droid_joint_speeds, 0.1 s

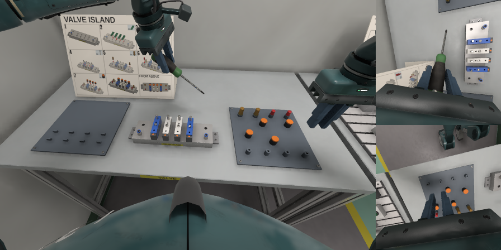R joints 110 72 -95 121 -77 98 -127, 364 -305 152, 0 1 -100, 6 100 0, 15. L joints 109 22 -99 76 -75 76 -59, 570 61 188, 21 -20 -96, -90 34 -27, 33. Torso joints 355. Base. Head 0 48. Camera 108 0 425, 67 0 -74, 0 -100 0

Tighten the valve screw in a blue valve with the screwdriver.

[0.00, 0.00, 0.00, 0.00, 0.00, 0.00, 0.00, 0.86, 0.44, 0.08, -0.16, 0.64, -0.36, 0.36, -0.16, 0.84, 0.000, 0.000, 0.000, 0.00, 0.00, 0.00]
